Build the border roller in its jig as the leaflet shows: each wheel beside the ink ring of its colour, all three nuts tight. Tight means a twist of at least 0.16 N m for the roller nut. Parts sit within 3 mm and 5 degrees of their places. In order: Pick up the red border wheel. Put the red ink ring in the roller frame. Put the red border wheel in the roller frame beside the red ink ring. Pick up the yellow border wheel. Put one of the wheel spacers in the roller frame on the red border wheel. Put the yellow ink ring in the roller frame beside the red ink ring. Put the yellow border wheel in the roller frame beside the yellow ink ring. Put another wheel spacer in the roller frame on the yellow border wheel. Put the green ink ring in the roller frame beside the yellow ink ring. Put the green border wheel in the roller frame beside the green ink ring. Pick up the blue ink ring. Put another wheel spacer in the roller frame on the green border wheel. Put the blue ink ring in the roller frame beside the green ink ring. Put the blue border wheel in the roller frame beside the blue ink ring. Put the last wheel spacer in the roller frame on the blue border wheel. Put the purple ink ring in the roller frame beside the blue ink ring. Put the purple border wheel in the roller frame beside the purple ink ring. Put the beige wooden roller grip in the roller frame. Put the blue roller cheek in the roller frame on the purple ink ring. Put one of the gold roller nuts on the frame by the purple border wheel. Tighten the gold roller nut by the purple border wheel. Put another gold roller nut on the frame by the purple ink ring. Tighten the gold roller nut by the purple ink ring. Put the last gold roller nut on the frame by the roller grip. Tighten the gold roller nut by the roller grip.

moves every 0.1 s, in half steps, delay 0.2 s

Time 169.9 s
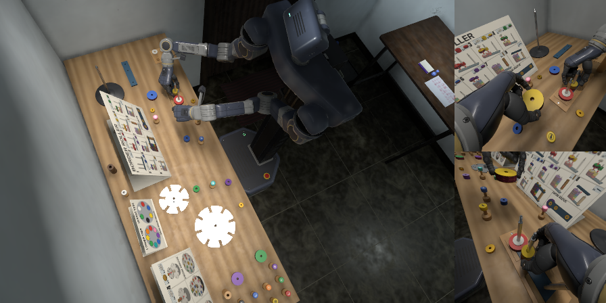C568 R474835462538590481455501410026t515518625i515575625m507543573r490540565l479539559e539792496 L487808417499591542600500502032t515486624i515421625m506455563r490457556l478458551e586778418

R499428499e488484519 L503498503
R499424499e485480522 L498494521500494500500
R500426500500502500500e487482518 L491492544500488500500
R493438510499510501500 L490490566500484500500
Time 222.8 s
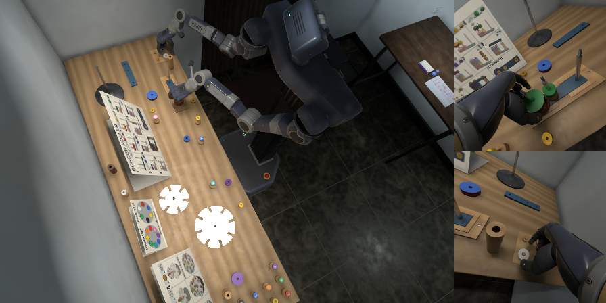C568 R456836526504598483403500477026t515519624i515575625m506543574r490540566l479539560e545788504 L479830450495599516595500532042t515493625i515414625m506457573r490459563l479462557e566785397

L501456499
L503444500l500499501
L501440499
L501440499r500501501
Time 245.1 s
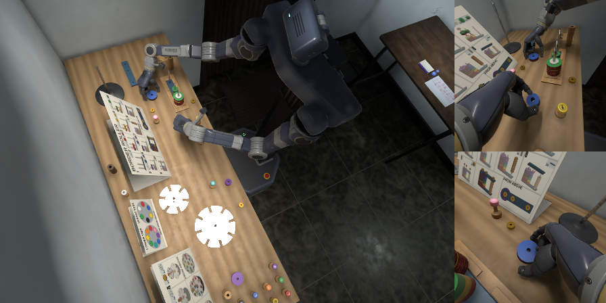C568 R442844459529591469428500431047t515504625i515589626m507543574r490540566l478539560e519785490 L492825411518591537590500455015t515474624i515432625m507456564r490457557l478459552e579800369

Rt500508500i500494500
R501498499t500511500i500490500
Rt500511500i500490500
Rt500509500i500490500
Rt500501500i500498500
R503498500t501505499i501495499m500500497r500500498l501500498
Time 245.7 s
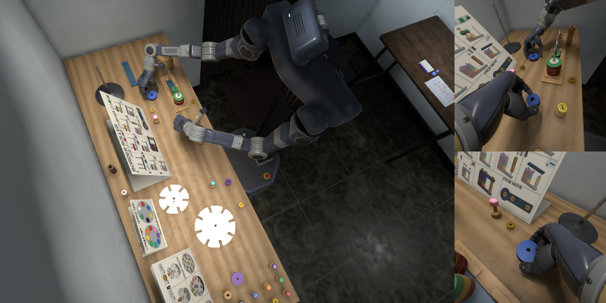C568 R442844459529591469428500431034t515513625i515581626m507543574r490540566l478539560e519785489 L491825411518591537590500455015t515474624i515432625m507456564r490457557l478459552e579800369

Rt501507499i501494499r500500497
Rt501510499i501491499m500500497l501500497
Rt500510499m500500497r500500497
Ri501491499m500500497r500500497l501500497
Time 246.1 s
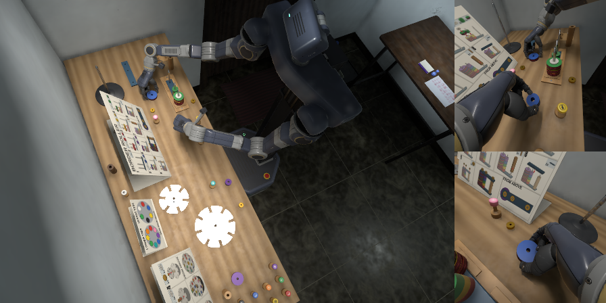C568 R442845459529591469428500431032t515514624i515580625m507543571r491540563l479539558e519785489 L491825411518591537590500455015t515474624i515432625m507456564r490457557l478459552e579800369

Rm500500497
Rm500500497r499500497l500500498
Rm500500497l500500498
Rm500500497r500501497l500500498
hold
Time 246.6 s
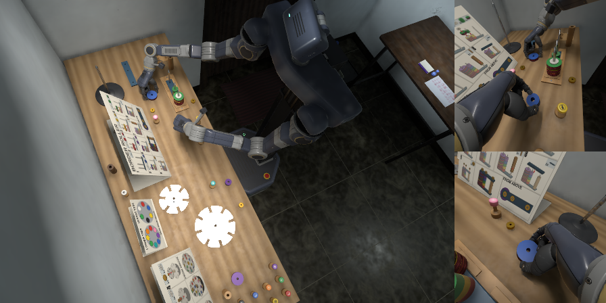C568 R442845459529591469428500431032t515515624i515579625m507544567r490540560l479539554e519785490 L491825411518591537590500455015t515474624i515432625m507456564r490457557l478459552e579800369

Rm500501498r500501498l500501498
hold
hold
R499474493500496500500m500501499r499501499l500501499 L497474506500498500500
R496446490500492500500 L491450517500494500500
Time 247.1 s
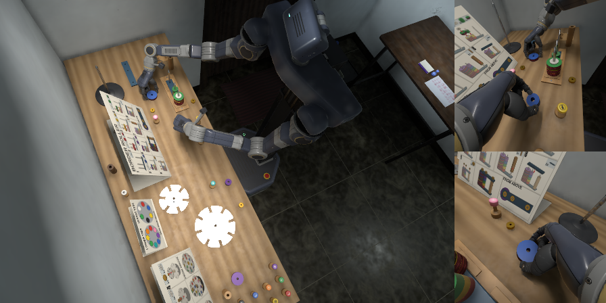C568 R442845459529591469428500431033t515515624i515579625m507544564r490541557l479540552e519785490 L491825411518591537590500455015t515474624i515432625m507456564r490457557l478459552e579800369

R493422495501482501500 L482440536500490500500e469484523
R494408503500470500500 L477440554500488500500
R500402503500466500500e453444514 L473448574500486500500
R507406502500470500500e463450513 L473462585500486500500
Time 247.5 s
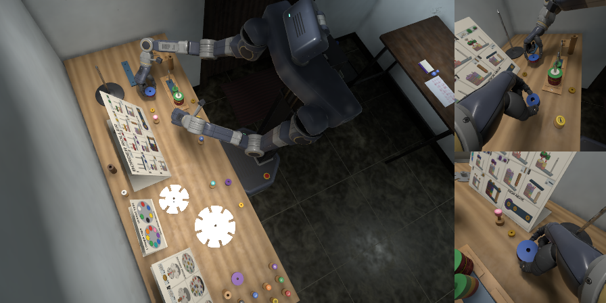C568 R440832458532591473435500424033t515515624i515579625m507545563r490542556l478541551e517782491 L488815417516591538592500460015t515474624i515432625m507456564r490457557l478459552e575798371

R511424500500476500500e471464507 L475472591501486501500
R512446495500482500500e480476502 L476478592501484501500
R509472495499490499500 L478484594500482500500
R504490499 L479490595500482503500
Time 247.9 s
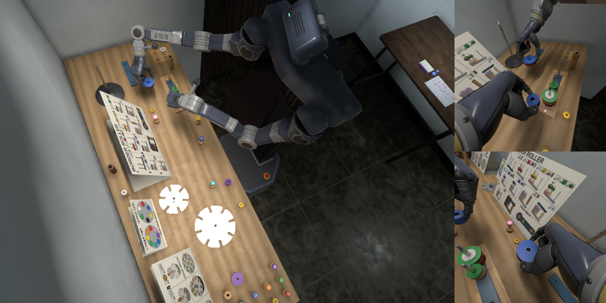C568 R442813459537591481454500411033t515515624i515579625m507545563r490542556l478541551e508772494 L480807439512591540596500472015t515474624i515432625m507456564r490457557l478459552e566791381

R503498500 L481498588500480503500
L484504577501482501500
L491516549501488501500
L496526520500494500500
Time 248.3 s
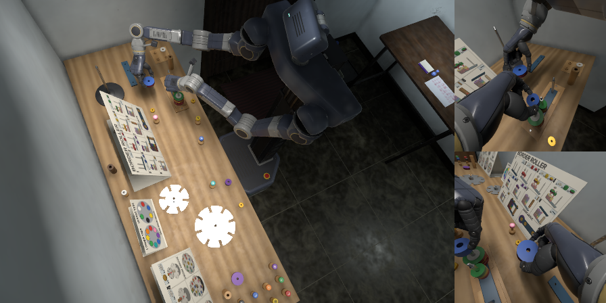C568 R442812459538591481455500410033t515515624i515579625m507545563r490542556l478541551e508771494 L475806459506591542599500486015t515474624i515432625m507456564r490457557l478459552e561784392

L500518503
hold
hold
hold
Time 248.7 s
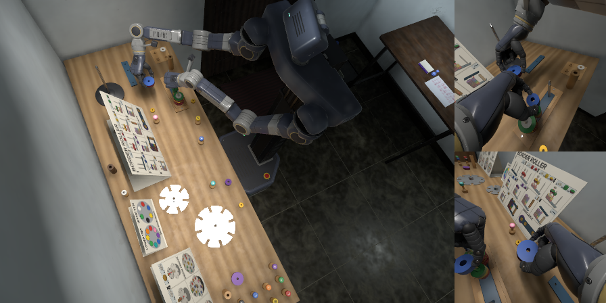C568 R442812458538591481455500410033t515515624i515579625m507545563r490542556l478541551e508771494 L474810461505591542599500488015t515474624i515432625m507456564r490457557l478459552e561783393

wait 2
L503498497494498503500
L501498499490498504500
L500496500489500502500
L501498499487500501500
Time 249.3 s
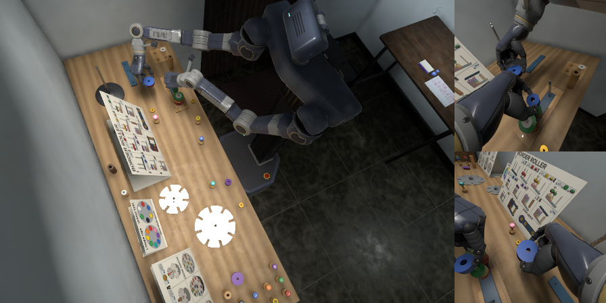C568 R442812459538591481455500411033t515515624i515579625m507545563r490542556l478541551e508771494 L474810461504592539599501489015t515474624i515432625m507456564r490457557l478459552e561782394

L503498500487500501500
L503496500489500502500
L501496499489500502500
L501498499490500501500
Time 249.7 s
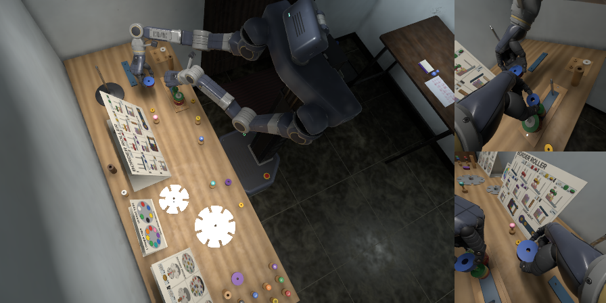C568 R442812459538591481455500411033t515515624i515579625m507545563r490542556l478541551e508771494 L474809461503595530599501489015t515474624i515432625m507456564r490457557l478459552e559780395

L501496499
hold
hold
hold
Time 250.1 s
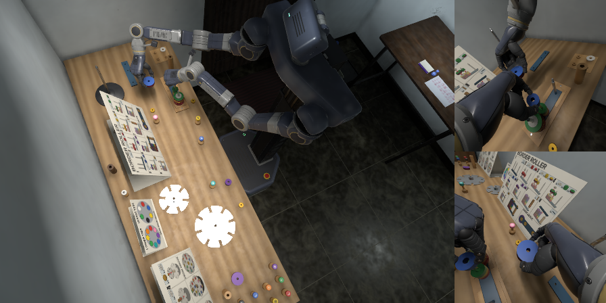C568 R442812459538591481455500411033t515515624i515579625m507545563r490542556l478541551e508771494 L473809461502597525599501489015t515474624i515432625m507456564r490457557l478459552e559778396

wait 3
L504502499
L504506499
Rt502509499i500491499r500501500 L504508499
L504512499
L504498499
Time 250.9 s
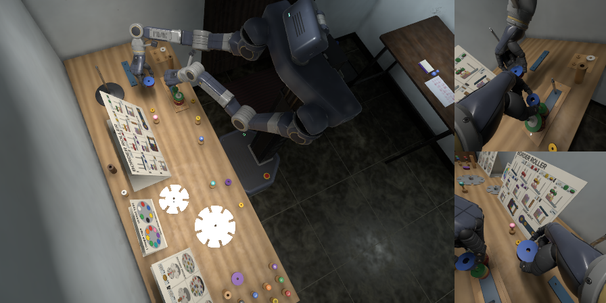C568 R442812459538591481455500411033t515515624i515579625m507545563r490542556l478541551e508771494 L473810461502597525599501489015t515474624i515432625m507456564r490457557l478459552e559779396

L504494499
hold
Rt499509499
hold
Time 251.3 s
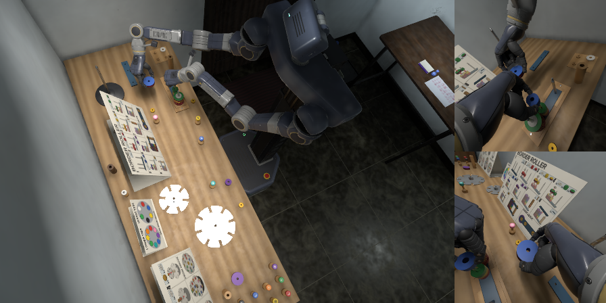C568 R442812459538591481455500411033t517515624i515579625m507545563r490543556l478541551e508771494 L474810461502597525599501489015t515474624i515432625m507456564r490457557l478459552e559779396

hold
hold
L503500497
hold
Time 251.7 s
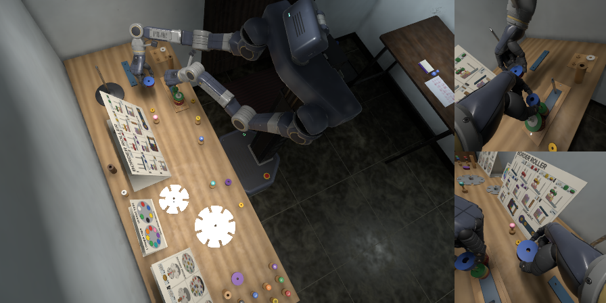C568 R442812459538591481455500411033t516515624i515579625m507545563r490543556l478541551e508771494 L474810461502597525599501489015t515474624i515432625m507456564r490457557l478459552e559779396

L504500496
L506500497
L504500502
L503502503
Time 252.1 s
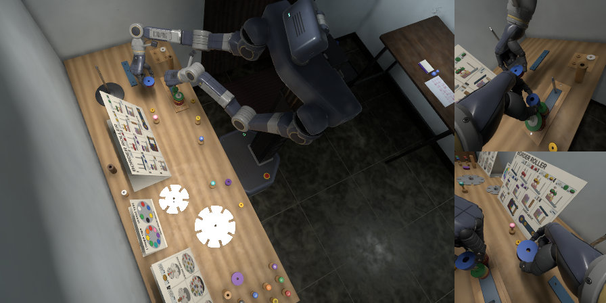C568 R442812459538591481455500411033t516515624i515579625m507545563r490543556l478541551e508771494 L474810460502597525599501489015t515474624i515432625m507456564r490457557l478459552e559779396

L503502503
hold
L500500500
L499498499
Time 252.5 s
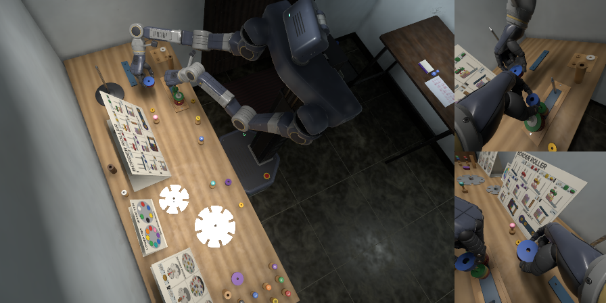C568 R442812459538591481455500411033t516515624i515579625m507545563r490543556l478541551e508771494 L474811461502597525599501489015t514474624i515432625m507456564r490457557l478459552e559779396

L500498497
L502500496
L503500494
Rt499509499 L503502494
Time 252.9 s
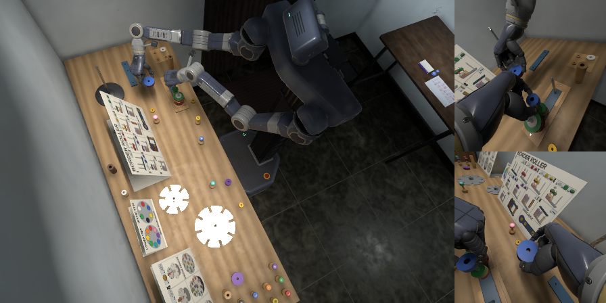C568 R442812459538591481455500411033t516515624i515579625m507545563r490543556l478541551e508771494 L473811461502597525599501489015t515474624i515432625m507456564r490457557l478459552e559779396

L504502496
hold
L506500500
L504500502
